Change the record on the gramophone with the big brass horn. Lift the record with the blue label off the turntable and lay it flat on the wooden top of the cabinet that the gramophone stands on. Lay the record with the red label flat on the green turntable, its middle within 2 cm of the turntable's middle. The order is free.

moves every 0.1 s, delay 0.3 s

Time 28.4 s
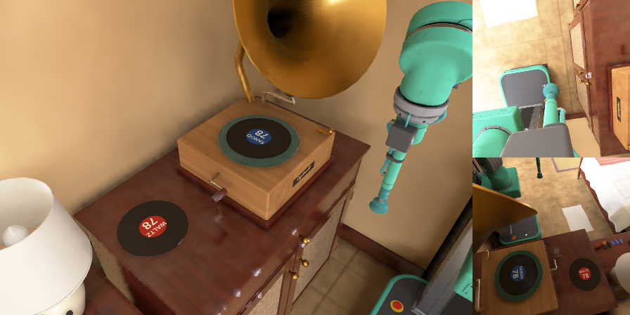C541 R569627358500600500424500565040e665539362

hold
R491505504500501501500
R478515510500502501500
R468523514500503502500
R462527517501504503500
R460528518501504503500
R458529518501504504500
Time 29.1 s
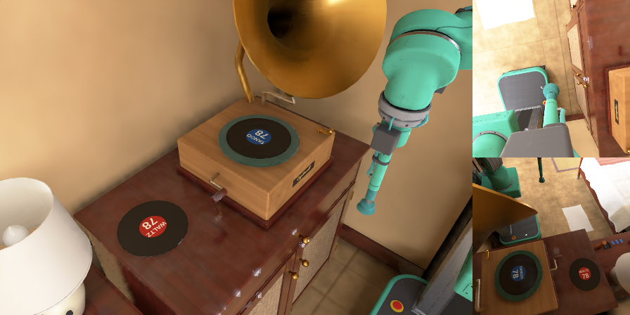C541 R563632360499600500425499567040e660539362

R458529518501504504500
R459528518501504504500
R459528518501504505500
R460528518501504505500
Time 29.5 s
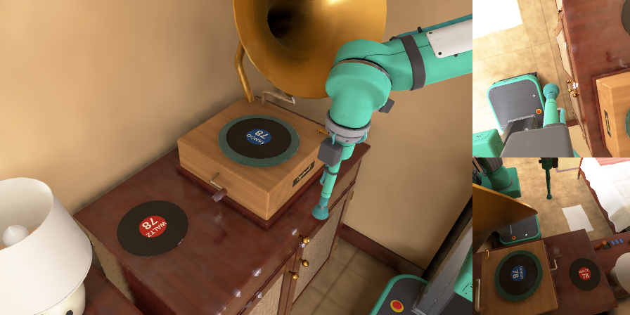C541 R545645368495600501430496571040e643543364

R460528518501504504500
R459528518501504504500
R459528518501504504500
R459528519501504505500
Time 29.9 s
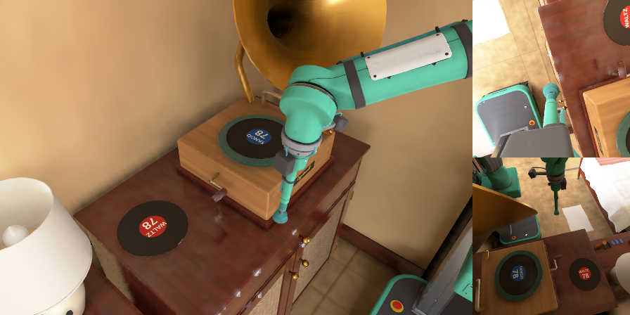C541 R527658376491600502435493575040e626551366

R459528518501504505500
R459527518501504505500
R459527518501504504500
R459527518501504504500
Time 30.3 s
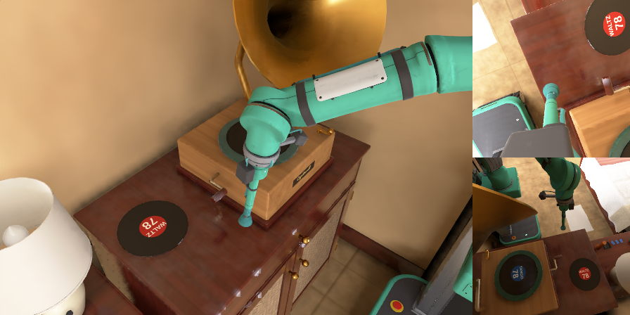C541 R510669384488599503439490579040e610562370

R461527517501504505500
R463525516501504505500
R465522515501503504500
R468520514501503504500
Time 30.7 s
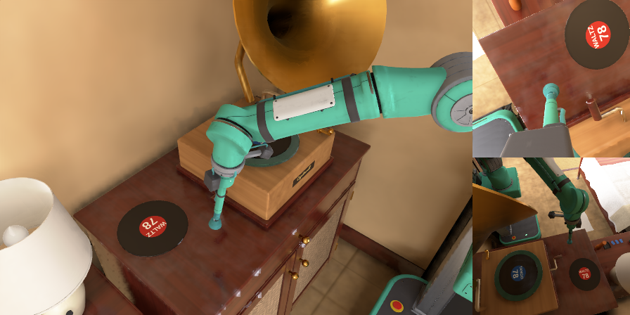C541 R490684393484599505445487583040e595577374

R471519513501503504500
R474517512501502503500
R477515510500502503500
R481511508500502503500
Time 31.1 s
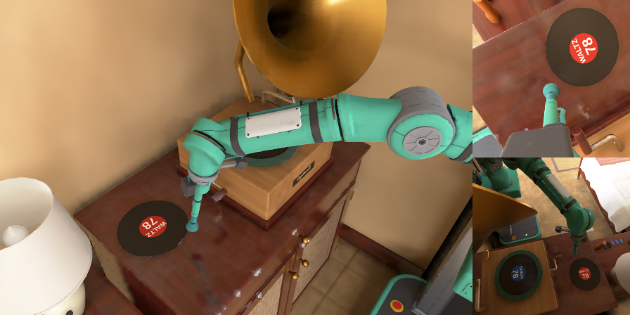C541 R476693398481598507450484585040e583595377

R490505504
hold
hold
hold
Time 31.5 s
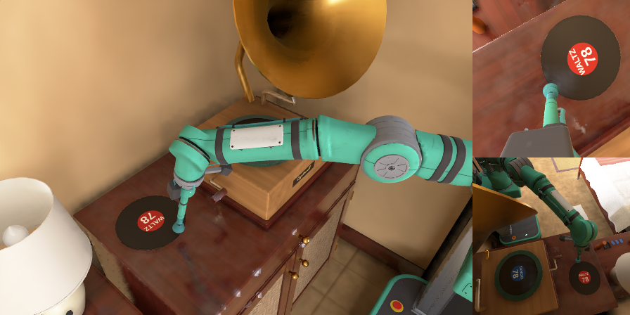C541 R466701403478597508453483587040e577612380

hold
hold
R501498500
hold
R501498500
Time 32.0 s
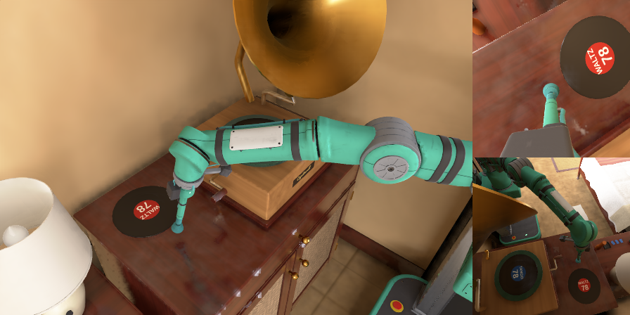C541 R465701403477597508453482587040e576612380

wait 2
R494496513502500503500
R487494527504500506500
R484500533505500507500
R482508531506501508500
R484516520505501507500
R488519510504500506500
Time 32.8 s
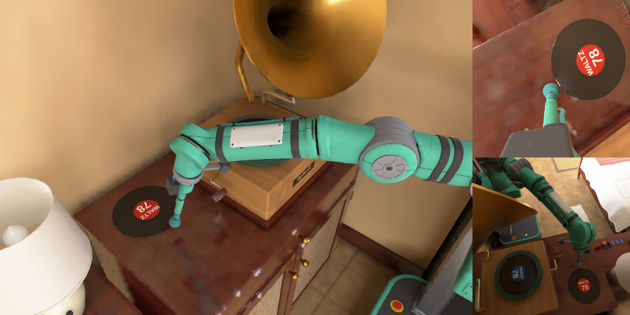C541 R462700409473596511454478586040e576613382

R491519506
R495515503501500501500
R504509498499500498500
R514503492497500495500
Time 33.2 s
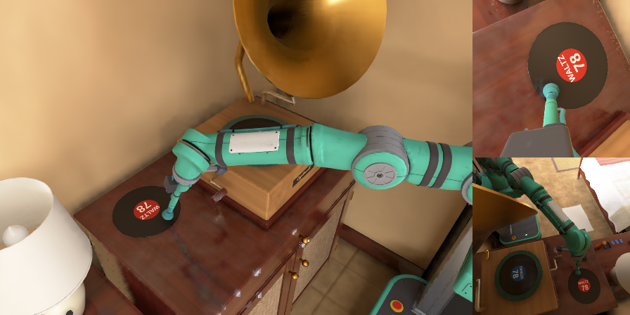C541 R456705418466592517457469585040e576621384

R519502490496500493500
R521502489496500492500
R522502489496500492500
R522501489496500492500
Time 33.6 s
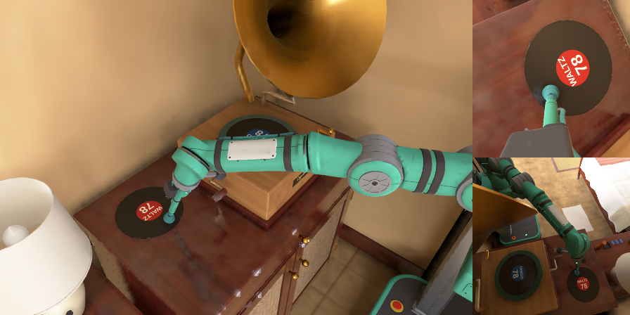C541 R457711418467593516456470585040e575626385

R523502489496500491500
R522502489496500491500
R522501488496500492500
R522501488496500492460
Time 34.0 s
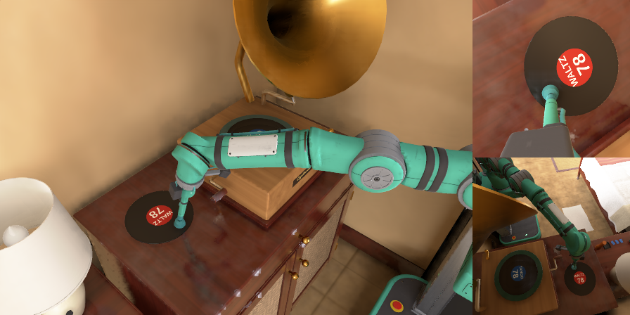C541 R465711414478597510453480586040e575623385

R521500489496500492500
R519502491496500493500
R512500495498500496500
R505500498499500498500
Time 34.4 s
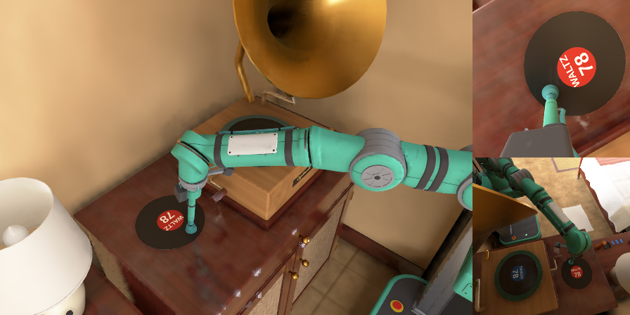C541 R473712410488599506452489587040e575622384

hold
hold
hold
hold
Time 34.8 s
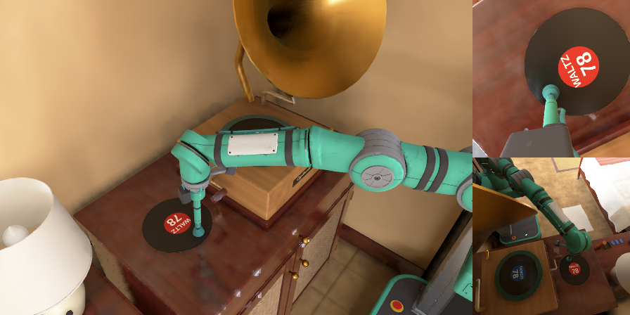C541 R479712407496600501451497587000e575623385

hold
R501499499
R501493499
R502486498
R505479496
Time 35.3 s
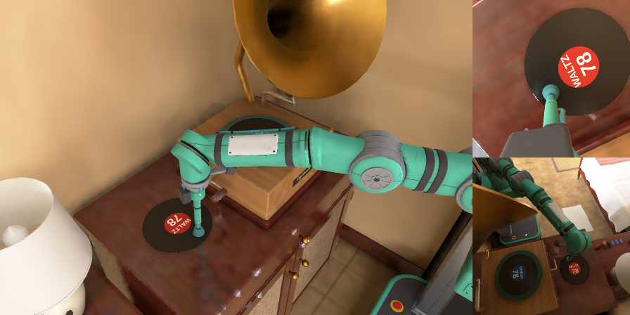C541 R479712407496600501451497587000e574624385

R509476492
R513478489
R515483488
R510490492
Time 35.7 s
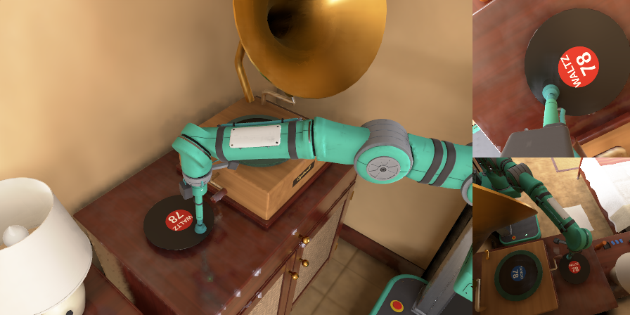C541 R481705405496600501451497587000e576617384

hold
hold
R499499500
R500499497
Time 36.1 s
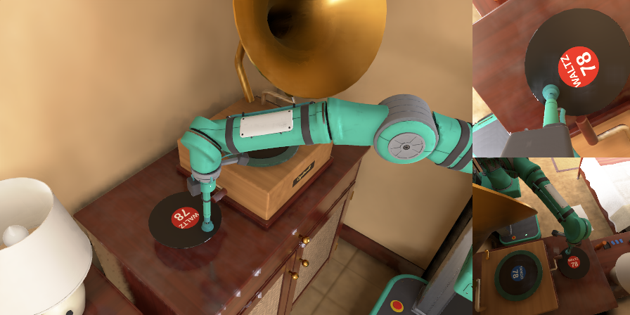C541 R486699402496600501451497587000e580601382

R504501482
R509504466500500500500
R511505454500500499500
R511506449
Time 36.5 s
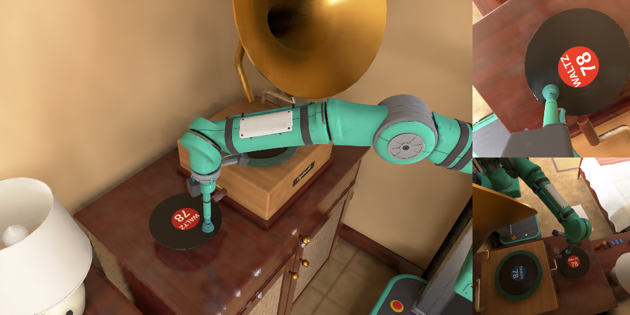C541 R486700400497600501451498587000e580601381

R511506448500500499500
R511505450499500499500
R508509459499500499500
R505512471499500499500
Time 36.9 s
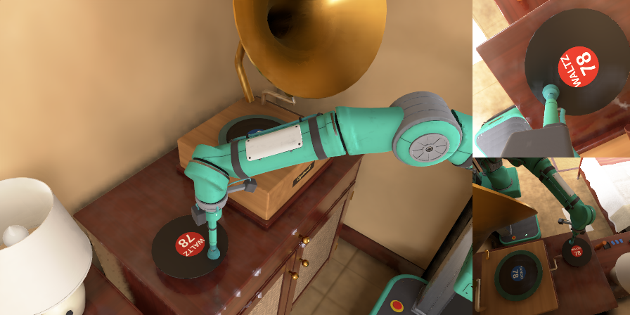C541 R491702380498600501451498587000e583594372

R503513485
R501511496
R500508500
R499505500500500500530
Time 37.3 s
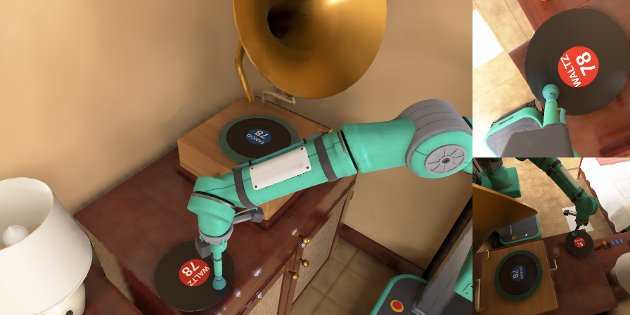C541 R495707364500600500451500587000e583592363

R499502500
hold
hold
hold
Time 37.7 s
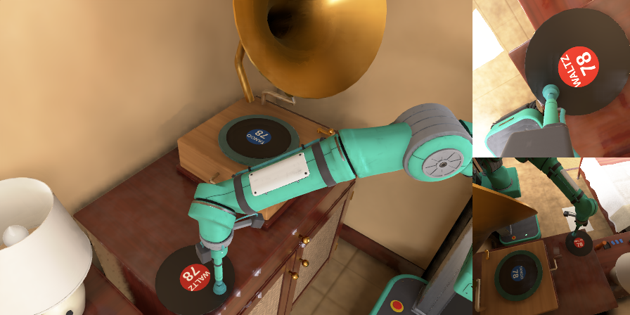C541 R495710363500600500451500587000e583594363

hold
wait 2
R503482506504500502500
R506465513508500503500
R510458523511500503500
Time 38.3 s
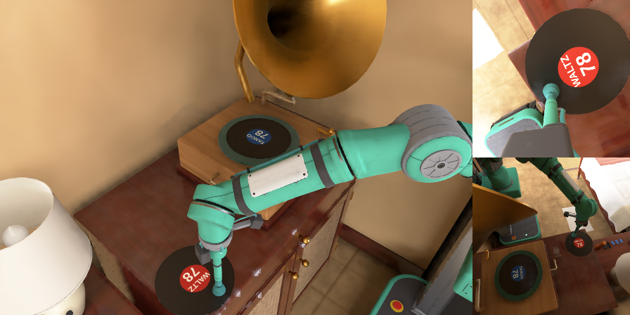C541 R495710363500600500451500587040e583594363

R513463533513500503500
R514465539514500504500
R516467542514501503500
R517470544514501503500
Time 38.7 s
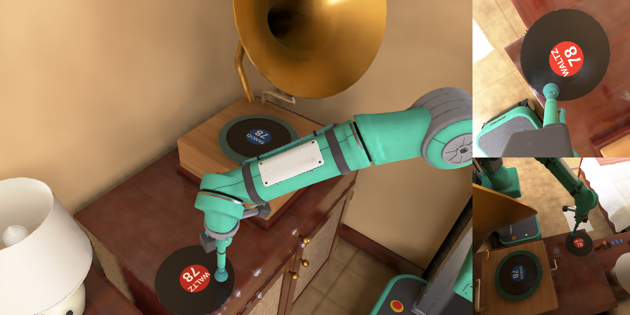C541 R497699369496599510451489587040e588584362

R516472544514500503500
R517473544514500503500
R516474545514500503500
R517476546514500503500
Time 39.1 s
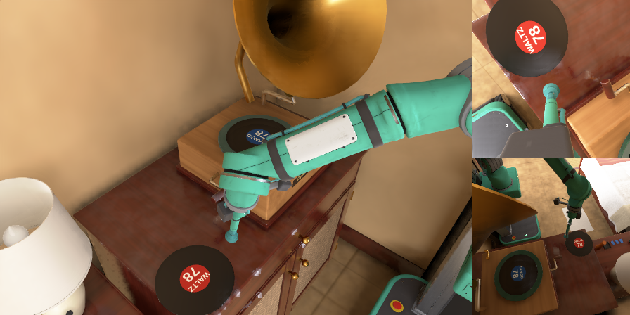C541 R503685388490595530453469583040e599571364

R518477547514501504500
R519478547514501504500
R519481547514500504500
R519484547515500503500
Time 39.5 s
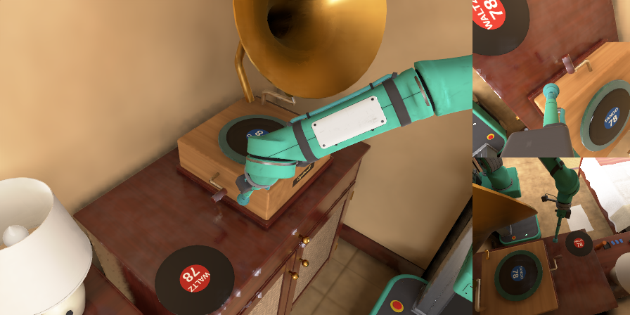C541 R510674408485586548455451574040e608564366

R520486548515501503500
R520490548514501504500
R520493547513500504500
R518496540511500503500
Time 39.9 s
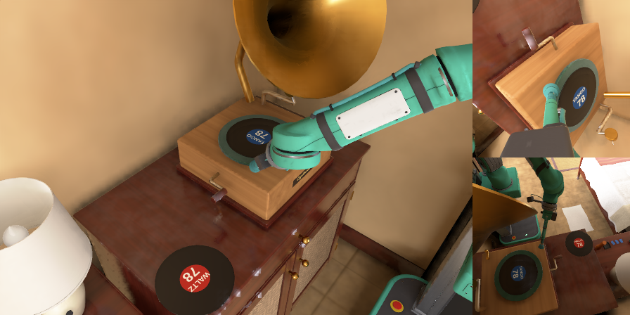C541 R519665429480574565459434562040e616559370

R515498530508500502500
R508499516505500501500
hold
hold
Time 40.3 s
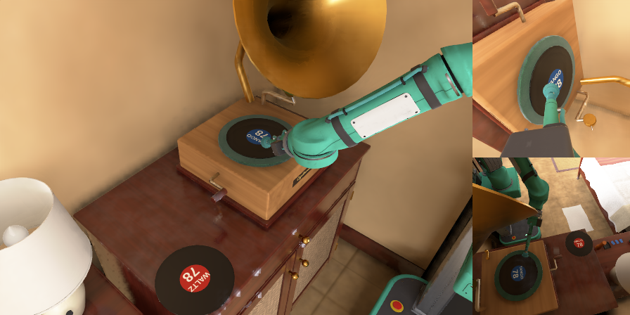C541 R526663448477561576462423551040e620559374

R497507510
R494516522
R493520528
R493519527500500500500
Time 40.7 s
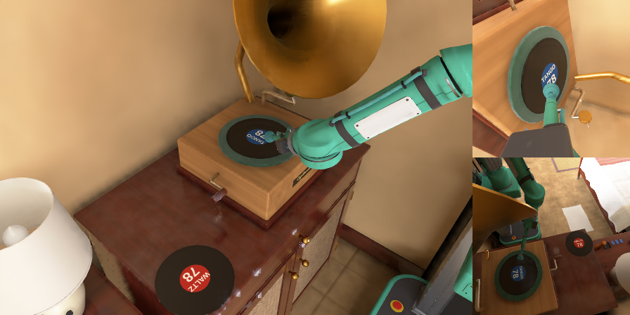C541 R529663454476556579463419546040e621560375

R494516522
R497511514500500500500
R504506500498500500500
R510505488495500499500
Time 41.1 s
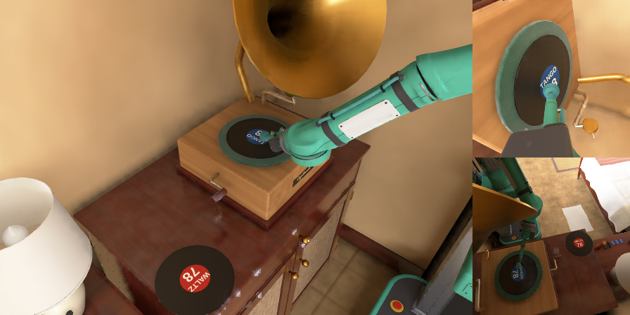C541 R526671465476556579463419546040e614566381

R515505481493500497500
R516505479493500497500
R516505477493500497500
R516505477492500497500
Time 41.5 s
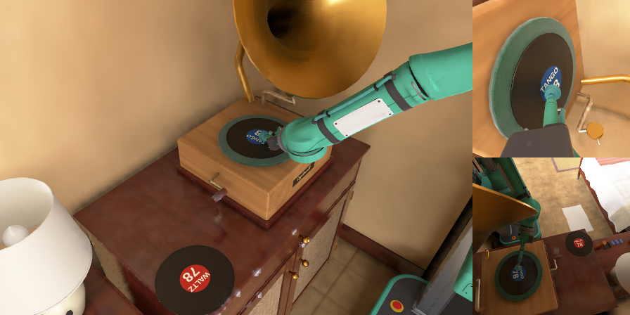C541 R526673466477559577463421550040e614566383

R516505478492500498500
R516505479492500498500
R516505479493500497500
R515503480493500497500
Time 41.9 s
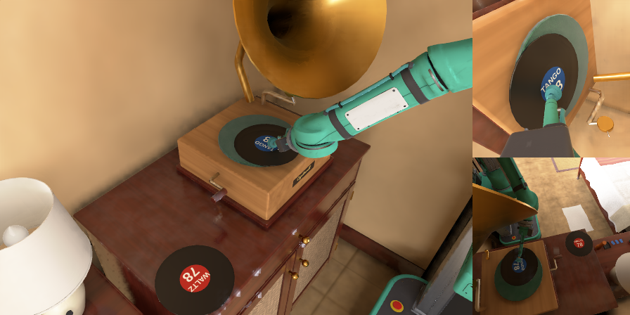C541 R532674458479568570460429558040e619561380

R512496480493499500500
R510489481493498503500
R511486479491497505500
R513486477489496507500
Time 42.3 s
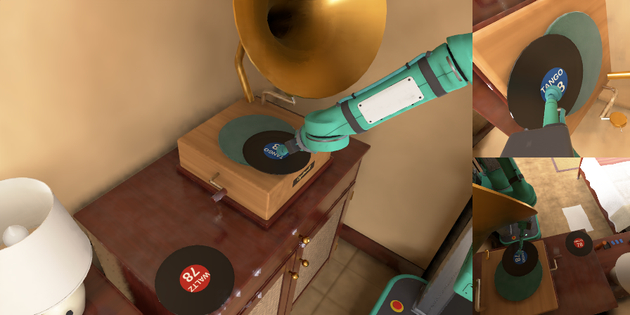C541 R538674450480575563458435564040e625556378

R513489478488496508500
R512492481489497507500
R507496489494498504500
R502499496
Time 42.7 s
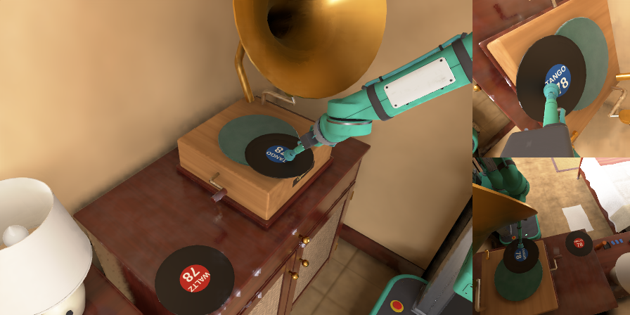C541 R543669440472581551460442571040e637549375

hold
hold
hold
hold
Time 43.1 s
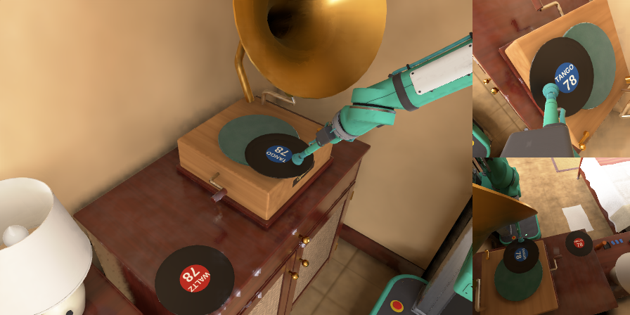C541 R546667435465583542461446575040e645545374

R501505497497500499460
R501511495494500498500
R501513495494499498500
R501511495495499498500
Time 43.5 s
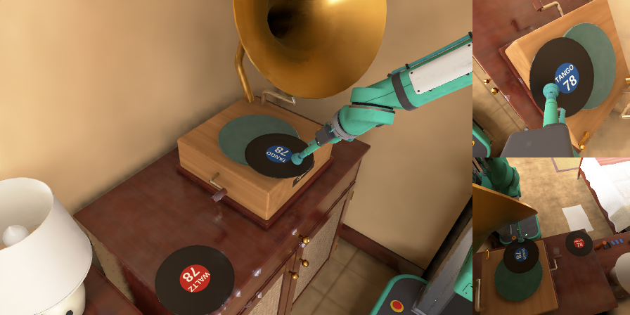C541 R546667435465584542461446575040e644545374

R502511497495500498500
R501512499496500498500
R500512499497500497500
R500512499498500497500
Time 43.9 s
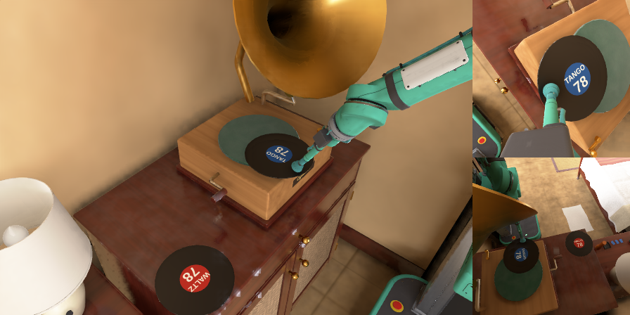C541 R547673433468588534459455579000e641546376

R500512499498500498500
R500512499497500498500
R500508500
R500506501500500499500
